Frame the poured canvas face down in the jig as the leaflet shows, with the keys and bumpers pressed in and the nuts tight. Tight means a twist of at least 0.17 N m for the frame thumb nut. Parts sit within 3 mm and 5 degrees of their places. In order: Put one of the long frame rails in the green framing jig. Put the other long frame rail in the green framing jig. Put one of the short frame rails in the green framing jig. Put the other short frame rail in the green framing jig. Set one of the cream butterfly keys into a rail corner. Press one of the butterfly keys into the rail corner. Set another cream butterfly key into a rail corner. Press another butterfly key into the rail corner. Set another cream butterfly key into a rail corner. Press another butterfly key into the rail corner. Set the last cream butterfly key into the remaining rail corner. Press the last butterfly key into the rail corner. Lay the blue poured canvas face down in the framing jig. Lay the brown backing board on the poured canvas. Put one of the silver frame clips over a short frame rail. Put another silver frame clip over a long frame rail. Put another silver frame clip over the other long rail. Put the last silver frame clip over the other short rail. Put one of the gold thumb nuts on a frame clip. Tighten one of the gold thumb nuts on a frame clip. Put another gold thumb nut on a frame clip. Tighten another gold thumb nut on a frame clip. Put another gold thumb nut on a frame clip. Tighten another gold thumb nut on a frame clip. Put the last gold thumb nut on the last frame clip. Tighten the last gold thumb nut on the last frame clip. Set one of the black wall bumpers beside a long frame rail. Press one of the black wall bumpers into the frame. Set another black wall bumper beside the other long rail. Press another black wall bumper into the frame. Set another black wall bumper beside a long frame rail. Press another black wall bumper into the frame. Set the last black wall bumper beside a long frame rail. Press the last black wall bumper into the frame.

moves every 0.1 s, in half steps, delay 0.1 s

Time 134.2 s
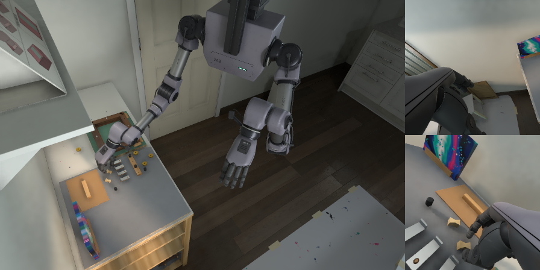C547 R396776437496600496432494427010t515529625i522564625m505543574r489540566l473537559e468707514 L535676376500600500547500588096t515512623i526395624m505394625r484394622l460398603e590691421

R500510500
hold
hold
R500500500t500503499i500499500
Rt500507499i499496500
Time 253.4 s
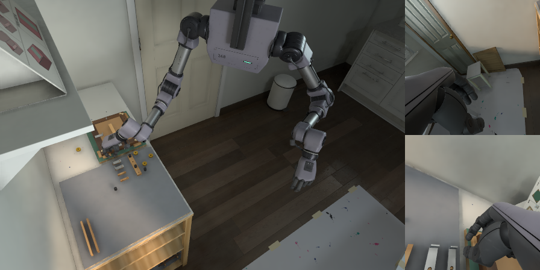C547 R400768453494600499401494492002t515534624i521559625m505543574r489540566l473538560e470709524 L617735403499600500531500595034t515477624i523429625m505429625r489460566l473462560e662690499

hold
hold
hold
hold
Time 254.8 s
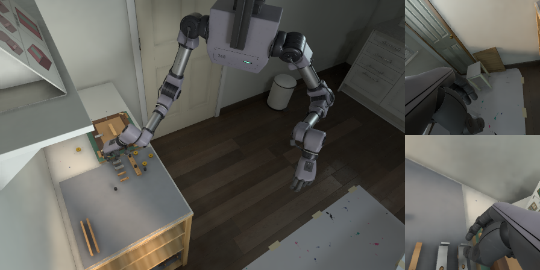C547 R400773450494600500400494494002t515534624i521559625m505543574r489540566l473538560e471708519 L617735403499600500531500595034t515477624i523429625m505429625r489460566l473462560e662690499

R500516500
R500506500
hold
Rt501501500i500499500
Rt500505500i499495500
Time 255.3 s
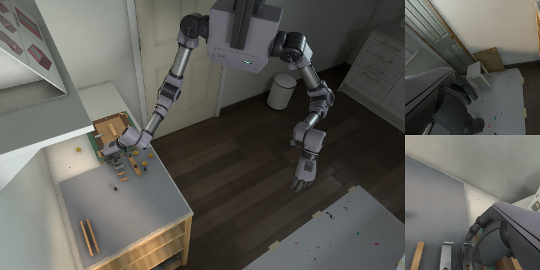C547 R399776450494600500400494494002t515534624i521559625m505543574r489540566l473538560e471708517 L617735403499600500531500595034t515477624i523429625m505429625r489460566l473462560e662690499

hold
Rt500505500i499495500
R500506502t500506500i499495500
hold
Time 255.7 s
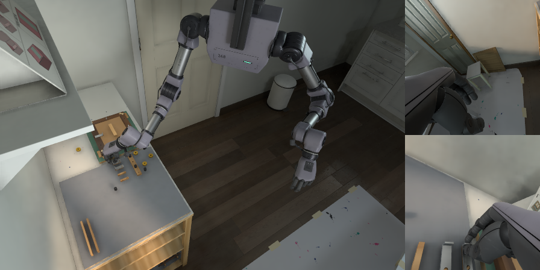C547 R399776449494600500400494494000t515538625i521554626m505543574r489540566l473538560e471708517 L617735403499600500531500595034t515477624i523429625m505429625r489460566l473462560e662690499

Rt501503499i500496499
Rt502507497i500493497m500500498r500500499l500500498
Rt502512495i499489495m500500497r500500497
Rm500500497l500500497
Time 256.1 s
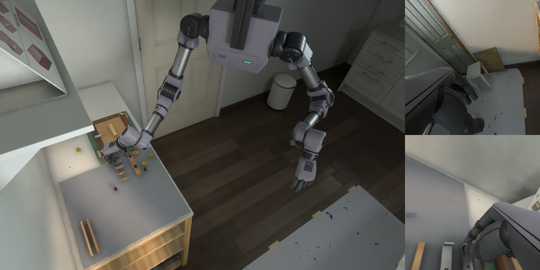C547 R399776449494600500400494494000t514539624i521551626m505543573r489540565l473538559e471708517 L617735403499600500531500595034t515477624i523429625m505429625r489460566l473462560e662690499

Rt502512496i499489495m500500497r500500497
Rm500500497r500500497l500500498
R500504504m500500497l500500498
R500500504m500500497r500500497l500500498
R501496506
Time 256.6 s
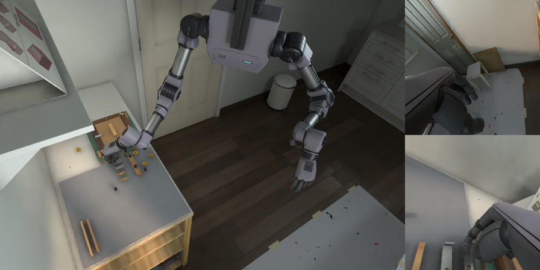C547 R399776449494600500400494494000t514540624i521551625m505543569r489540561l473538555e471708517 L617735403499600500531500595034t515477624i523429625m505429625r489460566l473462560e662690499

R500480504m500500497r500501497l500501498
R500464500
R498452496
R498450498m500501498r500501499l500501498
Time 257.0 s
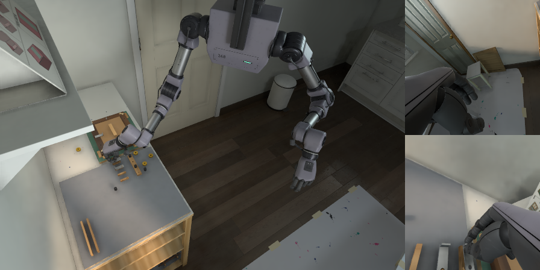C547 R400772450494600500400494494000t513540624i521551625m505543565r488541557l473539553e470708519 L617735403499600500531500595034t515477624i523429625m505429625r489460566l473462560e662690499

R498458498
R498472500
R500486500
hold
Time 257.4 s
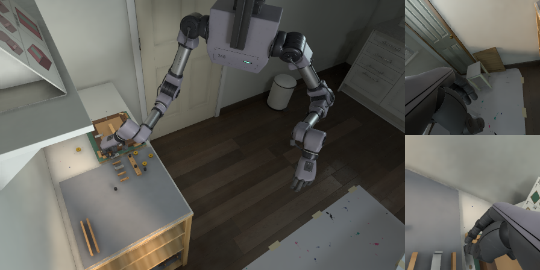C547 R399763449494600500400494494000t513540624i521551625m505544563r488542556l472540551e469708521 L617735403499600500531500595034t515477624i523429625m505429625r489460566l473462560e662690499

hold
hold
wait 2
R500494516
R500490538498502498500
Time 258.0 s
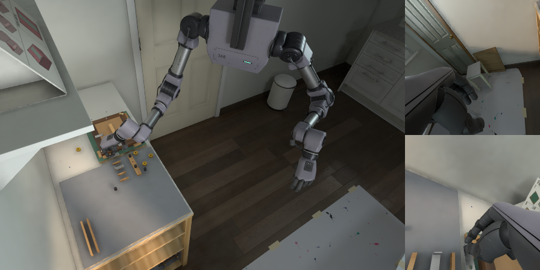C547 R399763450494600500400494494000t513540624i521551625m505544563r488542556l472540551e469708521 L617735403499600500531500595034t515477624i523429625m505429625r489460566l473462560e662690499

R500492564498502496500
R500494584497502494500t504511496m500501499r500501499l500501500
R502496596497504494500
R502496600497504494500
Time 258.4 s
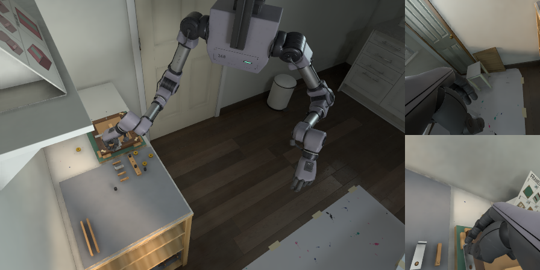C547 R399761462496600498400496496000t513540624i521551625m505545563r488542556l472540551e467709535 L617735403499600500531500595034t515477624i523429625m505429625r489460566l473462560e662690499

R502498602497502494500
R500502604497502494500
R499504607497504494500
R498506605497504494500
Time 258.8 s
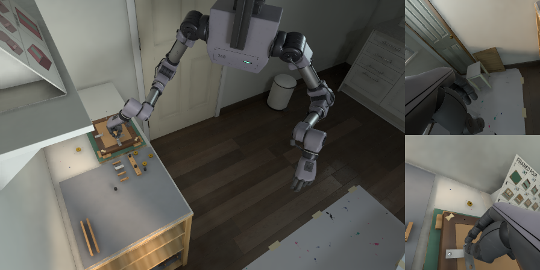C547 R400761484500600496400500498000t513540624i521551625m505545562r488543555l472541551e460702561 L617735403499600500531500595034t515477624i523429625m505429625r489460566l473462560e662690499

R498516597497502494500
R498526585497502494500
R500528562498502496500
R500524538498502498500
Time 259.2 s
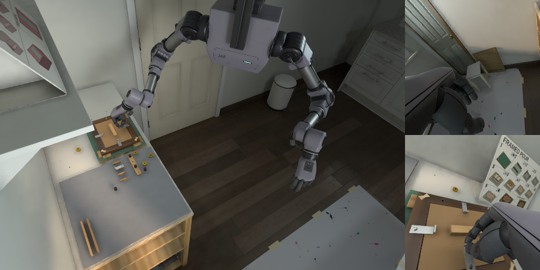C547 R400764505504600494400504500000t513540624i521551625m505545562r488543555l472541551e452687580 L617735403499600500531500595034t515477624i523429625m505429625r489460566l473462560e662690499

R500514518
R499506506500500498500
hold
R500500500
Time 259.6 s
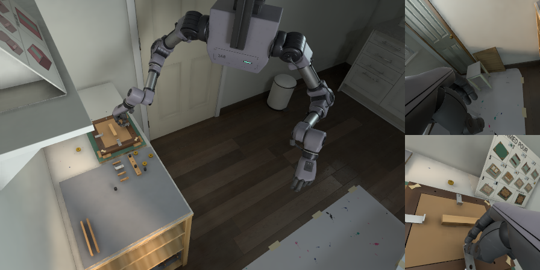C547 R400767510505600493400505501000t513540624i521551625m505545562r488543555l472541551e452685583 L617735403499600500531500595034t515477624i523429625m505429625r489460566l473462560e662690499

Rt505511496i499489495
R500502502500506502500
R500504502502512504500
R502506500
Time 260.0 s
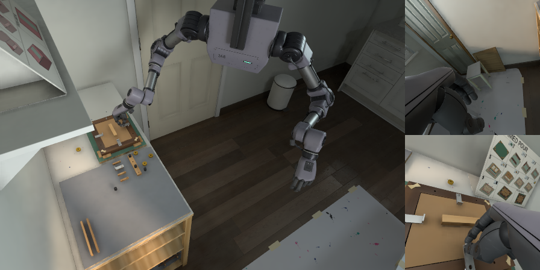C547 R400767510505600493400505502000t514540624i521551625m505545562r488543555l472541551e453685583 L617735403499600500531500595034t515477624i523429625m505429625r489460566l473462560e662690499

R502506500500504500500
R498504500
hold
hold
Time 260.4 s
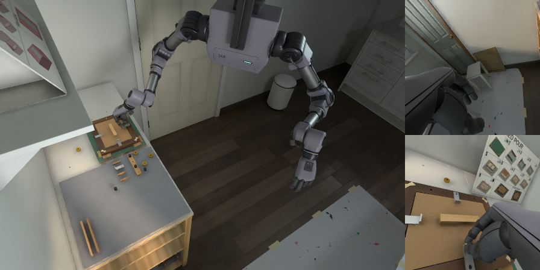C547 R400768511504600493400504507000t514540624i521551625m505545562r488543555l472541551e455688581 L617735403499600500531500595034t515477624i523429625m505429625r489460566l473462560e662690499

R502502500
hold
R504500502
R502500504
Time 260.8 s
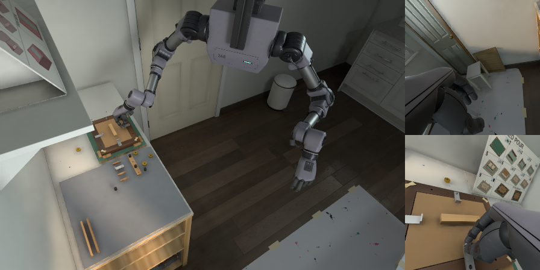C547 R400769510504600493400504507000t514540624i521551625m505545562r488543555l472541551e455688581 L617735403499600500531500595034t515477624i523429625m505429625r489460566l473462560e662690499

hold
R498502502
R496502502
R496502500
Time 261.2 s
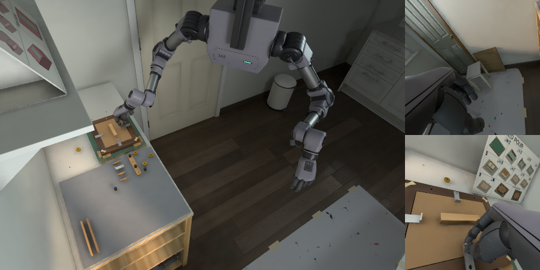C547 R400769511504600493400504507000t514540624i521551625m505545562r488543555l472541551e455688582 L617735403499600500531500595034t515477624i523429625m505429625r489460566l473462560e662690499

hold
R500502498
R502502498
hold
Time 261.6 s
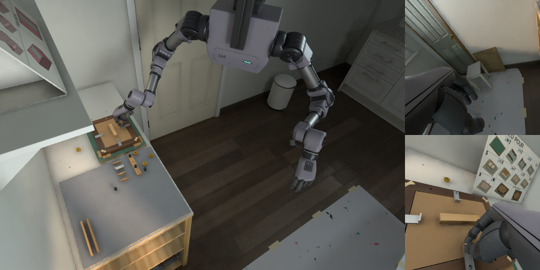C547 R400769511504600493400504507000t514540624i521551625m505545562r488543555l472541551e455688581 L617735403499600500531500595034t515477624i523429625m505429625r489460566l473462560e662690499

hold
R500500500
hold
hold
R500502502496496500500
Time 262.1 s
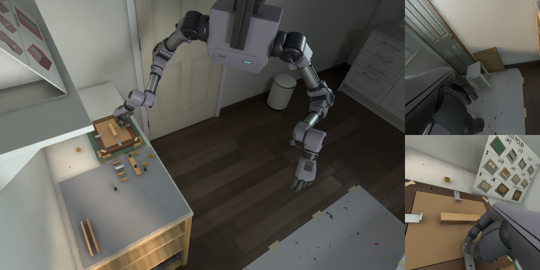C547 R400770511504600493400504507000t514540624i521551625m505545562r488543555l472541551e455689581 L617735403499600500531500595034t515477624i523429625m505429625r489460566l473462560e662690499

R502506502494492503500
R502506502496494500500
R502506500t503508498i499491497
Rt501503499i500497499
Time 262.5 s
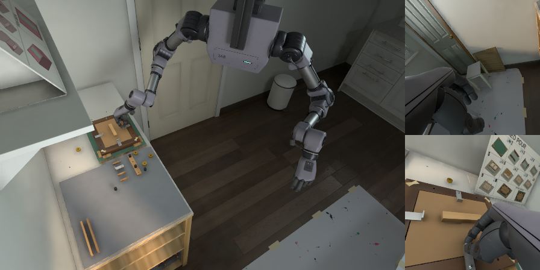C547 R400771511503599491400504503000t514540624i521551625m505545562r488543555l472541551e456688583 L617735403499600500531500595034t515477624i523429625m505429625r489460566l473462560e662690499

Rt500499500i500500499
Ri500501500
Rt500499500
Ri500501500
Rt500496500i500503499
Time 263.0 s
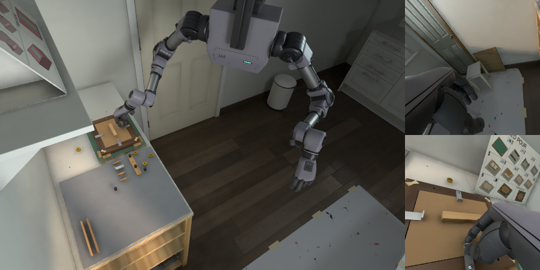C547 R400771511504599490400504503000t514539624i521553626m505545562r488543555l472541551e456688582 L617735403499600500531500595034t515477624i523429625m505429625r489460566l473462560e662690499

Rt501496500
Rt501496500
Rt501497500
R500498500
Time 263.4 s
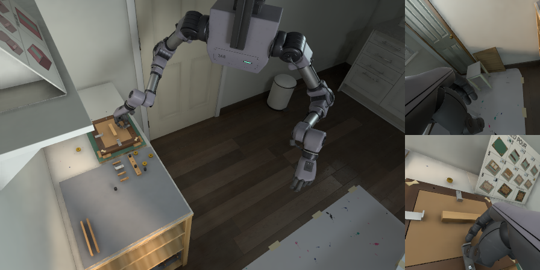C547 R400771511504599490400504503000t514535624i521556625m505545562r488543555l472541551e456688582 L617735403499600500531500595034t515477624i523429625m505429625r489460566l473462560e662690499

R500492500
R500484498t500501500i500501500m500499503r500499503l500499502
R501470490500498502500i500502501m500498507r500497506l501498505
R502458476t500500501i500503501m500499508r500498507l500498506
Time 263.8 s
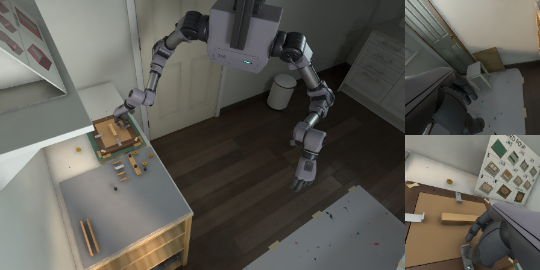C547 R400768510503599490400504503001t515534624i521557625m505544564r488542557l472540552e455687583 L617735403499600500531500595034t515477624i523429625m505429625r489460566l473462560e662690499

R505458447502498502500m500500506r500499506l500499505
R508470423502498504500m500500506r500500505l500499504
R511486406502498504500m500500504
R510500402504496504500
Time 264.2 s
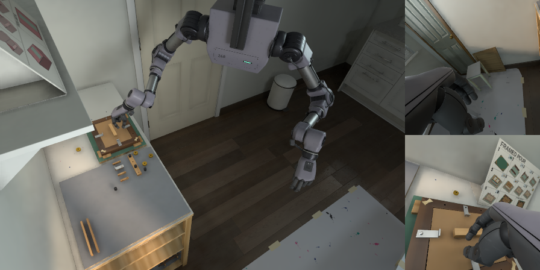C547 R401761498501600492400501501002t515534625i522559626m505543573r489540565l473538559e454690578 L617735403499600500531500595034t515477624i523429625m505429625r489460566l473462560e662690499

R510500400504496504500
R510496400504496504500
R511496404505496506500
R510498400505496506500
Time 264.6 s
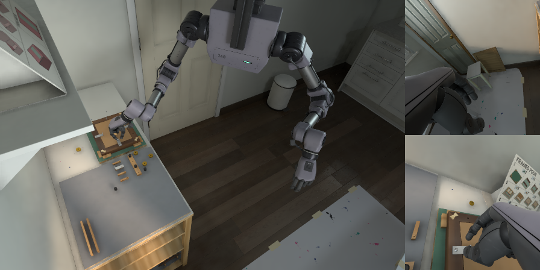C547 R403760477499600495400499498002t515534625i522559626m505544574r489540566l473538560e464705556 L617735403499600500531500595034t515477624i523429625m505429625r489460566l473462560e661690499

R512504400505498506500
R510508399503498506500
R507522411502496504500
R506532421502496504500
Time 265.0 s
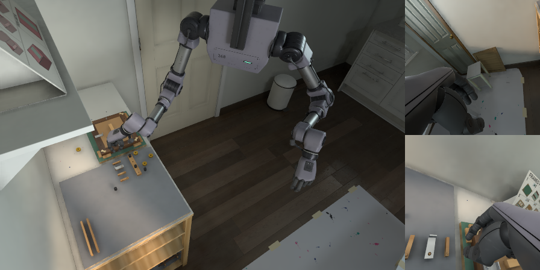C547 R406762455496600498400495496002t515534625i522559626m505544574r489540566l473538560e472710531 L617735403499600500531500595034t515477624i523429625m505429625r489460566l473462560e661690499

R504534441
R504528463500498502500
R501516486
hold
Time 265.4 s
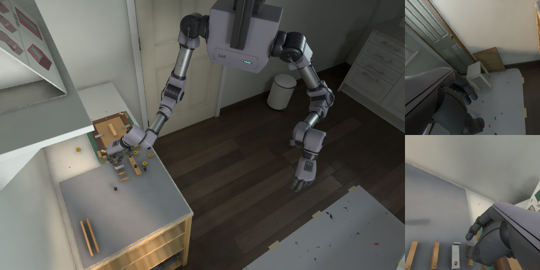C547 R407768444494600500400494494002t515534625i522559626m505544574r489540566l473538560e475709516 L617735403499600500531500595034t515477624i523429625m505429625r489460566l473462560e662690499

hold
hold
R497510494
R493520491
R493530489
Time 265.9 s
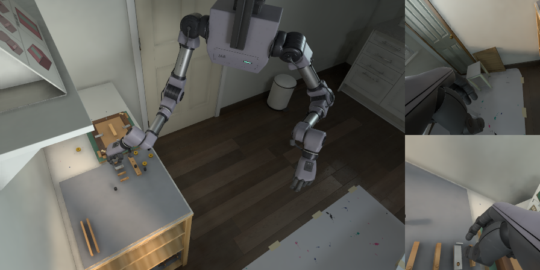C547 R406770443494600499400494494002t515534625i522559626m505544574r489540566l473538560e475709515 L617735403499600500531500595034t515477624i523429625m505429625r489460566l473462560e662690499

R493536491
R497528494
R500516498
R500508500500502502500
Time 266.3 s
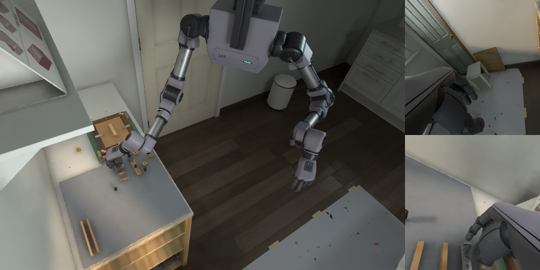C547 R405776441494600499400494494002t515534625i522559626m505544574r489540566l473538560e474707511 L617735403499600500531500595034t515477624i523429625m505429625r489460566l473462560e662690499

hold
R500506504500500500500
Rt502505500i500496500
Rt501506500i499495500
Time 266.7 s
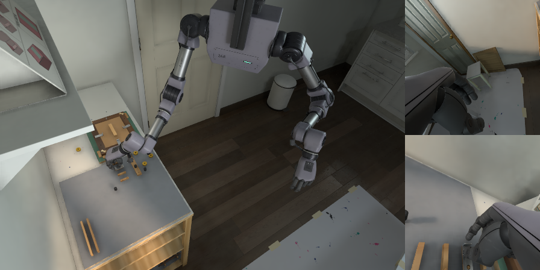C547 R405776441493600499400493494003t514534625i522559626m505544574r489540566l473538560e474707510 L617735403499600500531500595034t515477624i523429625m505429625r489460566l473462560e662690499

Rt501507500i499494500
R500506504t501508499i500494499
Rt501507498
Rt501510497i499492497m500500498r500500498l500500498
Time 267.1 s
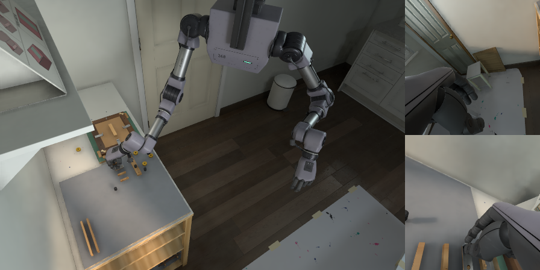C547 R405776441494600499400493494000t515539625i521553626m505544574r489540566l473538560e474707510 L617735403499600500531500595034t515477624i523429625m505429625r489460566l473462560e662690499

R500504504t502513495i499488495m500500497r500500497
R500500504i499488495m500500497r500500497l500500497
R500488504i499488495m500500497r500500497
R500474500m500500497r500500497l500500498
R500460498m500500497r500500497l500500498
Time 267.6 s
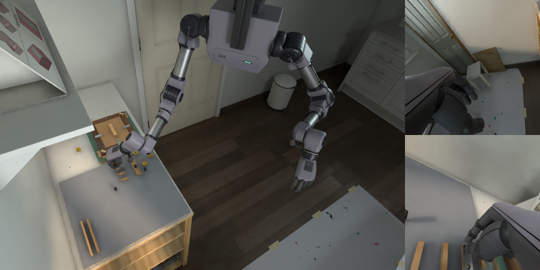C547 R405775442493600499400493495000t514541624i521552626m505544571r489540562l473538557e474707511 L617735403499600500531500595034t515477624i523429625m505429625r489460566l473462560e662690499

R500450500m500500497r500500497l500500498
R500454502
R500466502m500500497r500501497l500501498
R500478500
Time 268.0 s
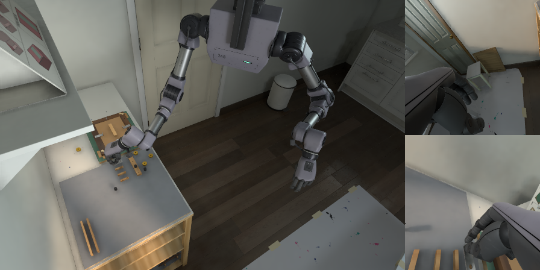C547 R405766442493600499400493495000t514541624i521552625m505544567r488541559l473538554e474708513 L617735403499600500531500595034t515477624i523429625m505429625r489460566l473462560e662690499

R500490498m500500497l500501498
Ri499488495m500501498r500501499l500501498
hold
hold
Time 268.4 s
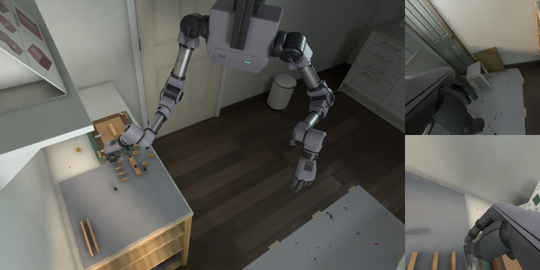C547 R405763442493600499400493495000t514541624i521552625m505544563r488542556l472539552e474708514 L617735403499600500531500595034t515477624i523429625m505429625r489460566l473462560e662690499

B498497495
B491487480
B482476463
B476468451
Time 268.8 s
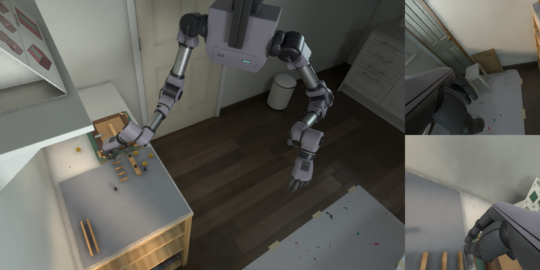C547 R400763450493600499400493498000t514541624i521552625m505545563r488542556l472539551e472708517 L610734403499600500535501594034t515477624i523429625m505429625r489460566l473462560e659690498

B476468450
B480474458
B489486477
hold
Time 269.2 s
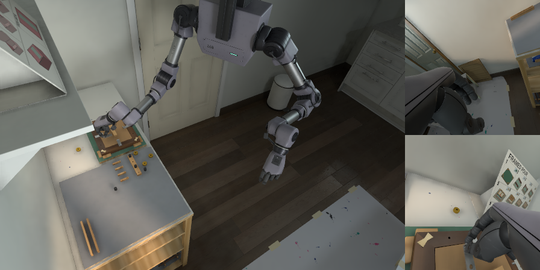C547 R381763486493600500401493512000t514541624i521552625m505545563r488542556l472539551e462708543 L583735411499600500547500588034t515477624i523429625m505429625r489460566l473462560e645690497

hold
hold
hold
hold
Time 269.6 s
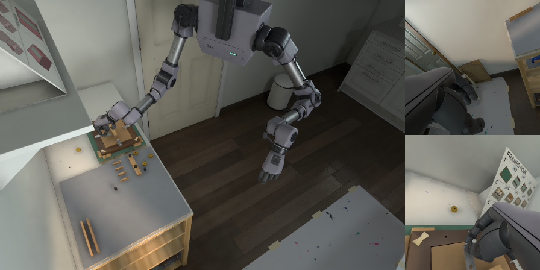C547 R381763485493600500401493512000t514541624i521552625m505545563r488542556l472539551e462708544 L584735410499600500547500588034t515477624i523429625m505429625r489460566l473462560e644690497

Rt504511497i499488495m500500499r500501500l500501500
hold
hold
Rt503508497i499491496
